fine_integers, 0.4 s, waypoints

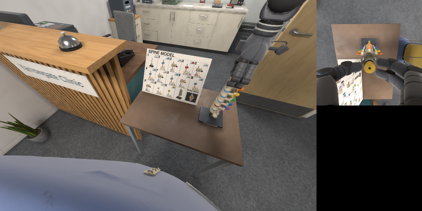R 597 -102 285, -1 -1 -100, -100 -1 1, 32, tips 0 -28 159, 15 26 160, -15 26 160. Base. Camera 124 28 576, 57 27 -78, 43 -90 0
59662,-10198,28533,22302,-21993,-27,3173,0,-2806,15880,1517,2619,15993,-1517,2614,16025,0,0,0

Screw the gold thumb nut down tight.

59754,-10116,28538,28977,-11874,1,3185,0,-2799,15882,1517,2630,15985,-1517,2625,16017,1,-6,-3
